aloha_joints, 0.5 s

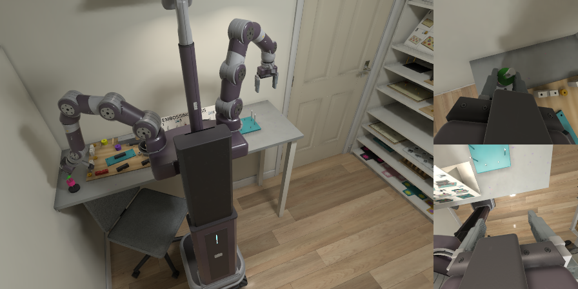R joints 59 12 -2 118 0 53 -59, 230 -470 387, 0 0 -100, 0 -100 0, 94. L joints 67 52 19 98 -4 -30 2, 269 658 123, 28 58 -77, 90 -44 1, 34. Torso joints 958. Base. Camera -912 182 1094, 73 -22 -65, -33 -94 -5
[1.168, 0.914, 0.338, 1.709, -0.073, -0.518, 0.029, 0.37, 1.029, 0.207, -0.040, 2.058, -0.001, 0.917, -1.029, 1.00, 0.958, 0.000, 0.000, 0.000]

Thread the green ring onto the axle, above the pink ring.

[1.167, 0.951, 0.345, 1.682, -0.069, -0.534, 0.026, 0.00, 1.029, 0.207, -0.040, 2.058, -0.001, 0.917, -1.029, 1.00, 0.958, 0.000, 0.000, 0.000]
